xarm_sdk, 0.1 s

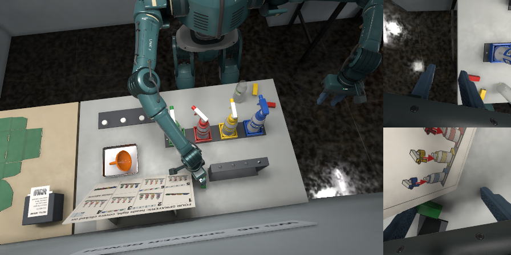R 599 -146 26, 11 6 -99, -88 -46 -12, 108. L 434 375 254, 14 -4 -99, -26 -97 0, 40. Base. Camera 749 -167 1021, -34 3 -94, 13 99 -1
right.set_servo_cartesian([598.5, -145.8, 25.9, -173.0, 0.0, -62.6])
right.set_gripper_position(837)
left.set_servo_cartesian([434.0, 374.6, 254.0, -180.0, -8.1, -14.8])
left.set_gripper_position(311)
base.move(0.0, 0.0, 0.0)

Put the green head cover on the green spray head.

right.set_servo_cartesian([588.7, -146.8, 21.9, -173.7, 0.0, -62.4])
right.set_gripper_position(834)
left.set_servo_cartesian([434.2, 374.5, 254.0, -180.0, -8.1, -14.8])
base.move(-0.2, -0.3, 0.0)
